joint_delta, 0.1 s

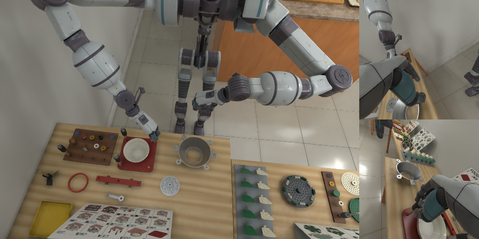R joints -42 133 15 122 16 -5 80, 531 -226 132, -2 1 -100, 63 78 0, 18, tips 21 39 153, 34 79 154, 9 76 154. L joints 76 52 -75 133 85 -60 -15, 413 23 226, -2 -2 -100, 2 100 -2, 23, tips 21 -28 153, 22 -88 154, 9 -54 93. Torso joints 545. Base. Camera 996 -62 1113, -50 -2 -87, -10 99 3

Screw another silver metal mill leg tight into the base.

R459452572570544237644484t502513496i499495498m500496498 L500501501499501500498501t500500500i500500500m500500500 B500500500
